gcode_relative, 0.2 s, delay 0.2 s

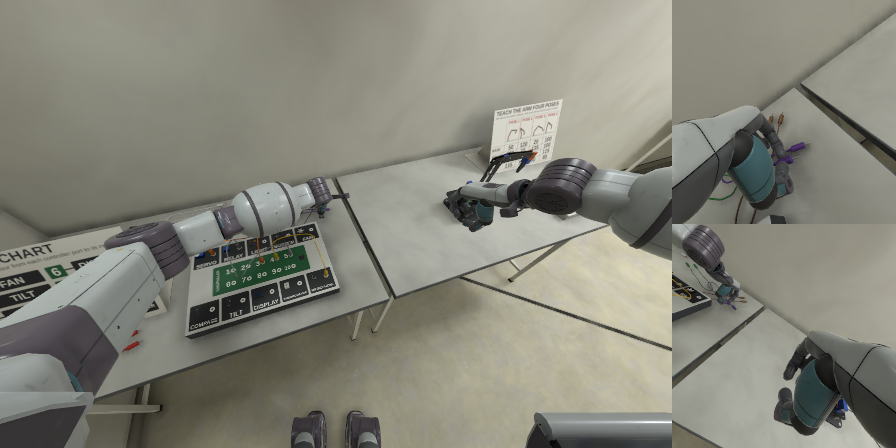R 562 -373 229, 0 0 -100, 94 34 0, 5, tips 24 40 133, 27 77 136, 9 54 93. L 783 69 24, 0 0 -100, -97 -25 0, 0, tips 24 -43 133, 28 -69 135, 9 -55 79. Base. Head 0 51. Camera 134 0 740, 63 0 -78, 0 -100 0

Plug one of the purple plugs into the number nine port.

T2 G91 G1 X0.5 Y-0.5 Z3.1
